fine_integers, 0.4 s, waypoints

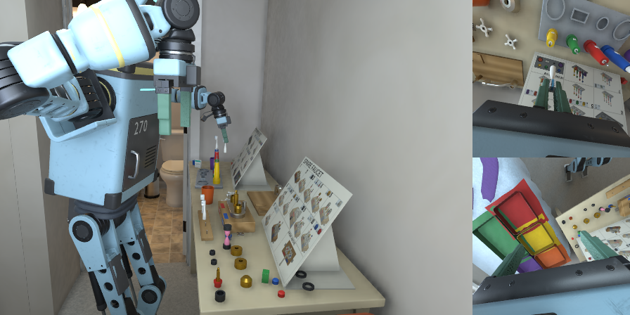R 337 -428 1232, 0 0 -100, 0 100 0, 110. L 263 545 1036, 25 6 -97, -25 97 -1, 11. Base. Camera 549 -1049 1317, -14 97 -22, 99 15 4
33658,-42818,123216,0,31402,34,11000,26311,54468,103598,-3601,28567,385,1095,0,0,0

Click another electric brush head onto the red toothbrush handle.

33743,-42813,123240,25,31410,27,11000,21428,62956,104768,-3845,28622,481,19,0,-36,-4
